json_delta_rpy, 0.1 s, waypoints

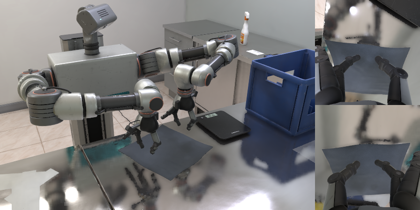R 445 69 65, -2 -1 -100, -93 -36 3, 35, tips 0 -27 145, 23 102 129, 0 25 147, -23 102 129. L 363 283 65, -3 3 -100, 93 36 -2, 35, tips 0 28 145, 23 -100 132, 0 -25 146, -23 -100 132. Base. Camera 1339 -336 730, -80 40 -44, 45 89 -1

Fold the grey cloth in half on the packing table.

{"right": {"position": {"x": -0.1, "y": -3.3, "z": -34.8}, "thumb": {"thumb_x": 0.0, "thumb_y": 0.4, "thumb_z": -0.3}, "index": {"index_x": 0.0, "index_y": -0.1, "index_z": 0.1}, "middle": {"middle_x": 0.0, "middle_y": 0.5, "middle_z": -0.4}, "ring": {"ring_x": 0.0, "ring_y": -0.1, "ring_z": 0.1}}, "left": {"position": {"x": -1.7, "y": -4.5, "z": -35.3}, "rotation": {"roll": -0.3, "pitch": 0.1, "yaw": 0.0}, "thumb": {"thumb_x": 0.0, "thumb_y": -0.5, "thumb_z": -0.1}, "index": {"index_x": 0.0, "index_y": -3.0, "index_z": -2.7}, "middle": {"middle_x": 0.0, "middle_y": -0.2, "middle_z": 0.1}, "ring": {"ring_x": 0.0, "ring_y": -3.0, "ring_z": -2.7}}, "base": {"forward": 0.0, "left": -0.3, "turn_left": 0.0}}
